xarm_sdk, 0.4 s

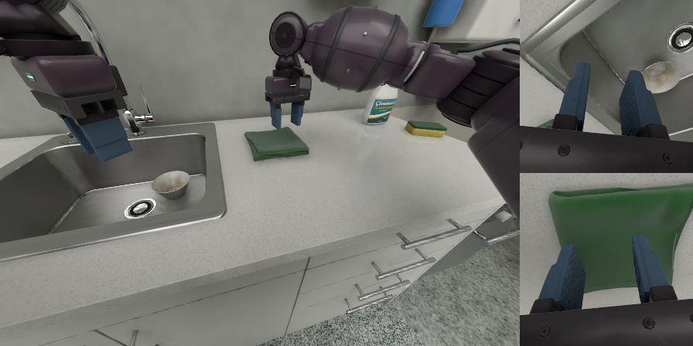R 768 -201 1005, -4 -4 -100, -9 100 -3, 45. L 623 131 1048, 0 0 -100, 70 71 0, 30. Camera 354 -22 1157, 79 -21 -58, -25 -97 0
right.set_servo_cartesian([767.8, -201.5, 1004.6, -178.0, -2.2, -175.0])
right.set_gripper_position(408)
left.set_servo_cartesian([622.7, 131.4, 1047.8, -179.9, -0.1, 135.5])
left.set_gripper_position(273)

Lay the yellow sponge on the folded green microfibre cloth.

right.set_servo_cartesian([771.4, -308.5, 1007.2, -174.7, -6.6, -164.6])
right.set_gripper_position(480)
left.set_servo_cartesian([622.6, 131.2, 1048.1, -179.9, -0.1, 135.5])
